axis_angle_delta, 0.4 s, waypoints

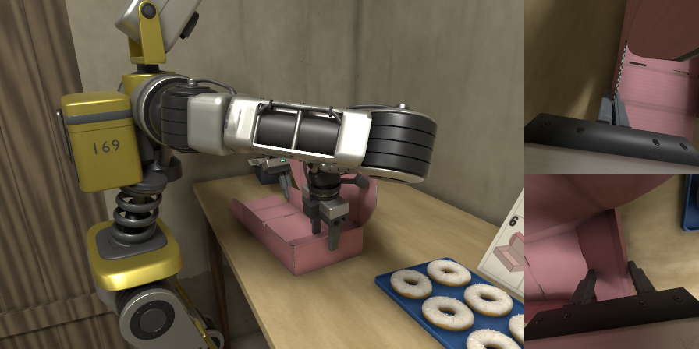R 349 -163 62, 13 16 -98, -4 -99 -17, 57. L 455 162 35, -2 -47 -88, -100 8 -2, 2. Base. Camera -119 -773 477, 43 84 -32, 88 -47 -5

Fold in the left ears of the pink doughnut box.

right position: -0.2 0.1 -0.7; rotation: -0.70 0.69 0.16 2.1; gripper: 5.7
left position: 0.0 -0.1 0.0; rotation: 0.62 0.13 -0.77 0.2; gripper: 0.0
base: 0.0 0.0 0.0
